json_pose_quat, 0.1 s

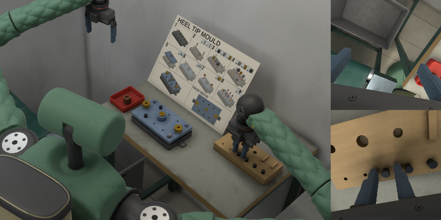R 587 -267 51, 0 0 -100, -24 -97 0, 27. L 719 438 183, 1 0 -100, 0 -100 0, 110. Camera -594 -631 1283, 65 37 -66, 54 -84 6
{"right": {"position": [0.587, -0.267, 0.051], "rotation": [0.002, -0.993, 0.121, 0.001], "gripper": 0.027}, "left": {"position": [0.719, 0.438, 0.183], "rotation": [0.000, 1.000, 0.000, 0.003], "gripper": 0.110}}

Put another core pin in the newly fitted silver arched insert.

{"right": {"position": [0.587, -0.266, 0.050], "gripper": 0.000}}
